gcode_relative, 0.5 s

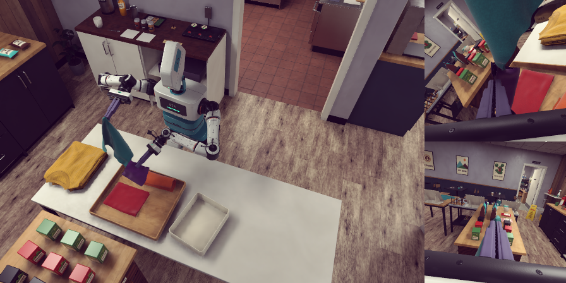R 552 -124 601, 97 14 -18, 14 -99 0, 2. L 581 15 275, 88 -29 -38, -46 -71 -53, 3. Base. Camera 1263 893 1721, -56 -30 -77, -47 88 -1

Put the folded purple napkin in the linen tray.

T1 G91 G1 X-0.4 Y-2.0 Z0.1 A0.0 B0.0 C0.0 S0.8
T2 G91 G1 X0.3 Y-1.0 Z0.0 A0.0 B0.0 C0.0 S0.0
M100 (base) 3.3 0.4 6.6
